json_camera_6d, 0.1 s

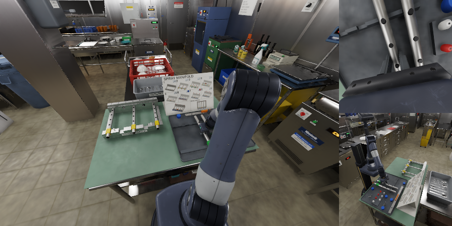R 235 134 777, -5 52 85, 98 -16 16, 21. Base. Camera 656, 0 -72 -69
{"arm": {"position": [0.235, 0.134, 0.777], "rotation": [-0.213, -0.840, 0.499, 0.976, -0.155, 0.155], "gripper": 0.021}, "base": [0.000, 0.000, 0.000]}

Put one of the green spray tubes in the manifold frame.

{"arm": {"position": [0.235, 0.126, 0.770], "rotation": [-0.212, -0.841, 0.498, 0.976, -0.155, 0.155], "gripper": 0.000}, "base": [0.000, 0.000, 0.000]}
